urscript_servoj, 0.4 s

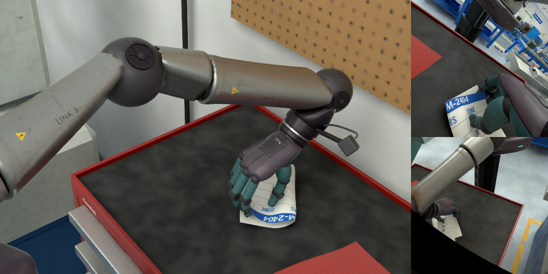R joints 32 84 -54 38 51 115 171, 420 -389 17, -4 7 -100, -56 82 8, 39, tips 15 20 124, 21 75 125, 4 74 125, -12 70 122, -27 72 109. Torso joints 820. Camera -317 -375 720, 79 9 -60, 12 -99 1
servoj([0.5632, 1.4634, -0.9447, 0.6690, 0.8969, 2.0075, 2.9920])
rq_move(152)
set_thumb([0.015, 0.020, 0.124])
set_index([0.021, 0.075, 0.125])
set_middle([0.004, 0.074, 0.125])
set_ring([-0.012, 0.070, 0.122])
set_little([-0.027, 0.072, 0.109])
set_torso([0.820])

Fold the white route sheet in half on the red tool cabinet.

servoj([0.5632, 1.4656, -0.9444, 0.6724, 0.9021, 2.0058, 2.9980])
rq_move(166)
set_thumb([0.015, 0.023, 0.124])
set_index([0.021, 0.072, 0.125])
set_middle([0.004, 0.071, 0.125])
set_ring([-0.012, 0.067, 0.122])
set_little([-0.028, 0.069, 0.109])
